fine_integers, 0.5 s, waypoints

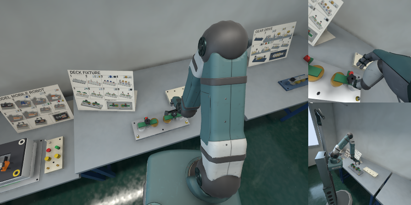R 444 74 180, 1 10 -100, 100 1 1, 45, tips 9 17 123, 24 76 125, 7 77 125. Base. Head 2 58. Camera 9 175 948, 53 2 -85, 3 -100 0
44364,7363,17993,-21609,-21912,-1120,4462,877,1683,12344,2379,7633,12497,693,7657,12521,0,0,0,322,10133

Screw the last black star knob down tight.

43135,9779,23508,-19595,-24536,69,9600,1488,-1203,12279,2370,10539,12480,689,10541,12580,-2,0,0,322,10105
